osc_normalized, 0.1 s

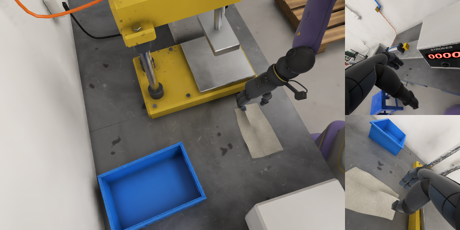R 163 -478 86, 0 0 -100, 57 -82 0, 44, tips 17 11 106, 26 71 107, 7 71 107. L 348 -41 250, 0 0 -100, -100 0 0, 83, tips 17 11 104, 26 -92 107, 7 -92 107. Camera 618 -421 868, -35 -30 -89, -48 87 -11

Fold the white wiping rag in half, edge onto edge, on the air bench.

[0.003, 0.002, 0.000, 0.001, 0.004, 0.008, -0.20, 0.000, 0.000, 0.000, 0.000, 0.000, 0.000, 0.000, 0.000, 0.000, 0.000, 0.000, 0.000, 0.000, 0.000, 0.000, -1.00, 0.000, 0.000, 0.000, 0.000, 0.000, 0.000, 0.000, 0.000, 0.000]
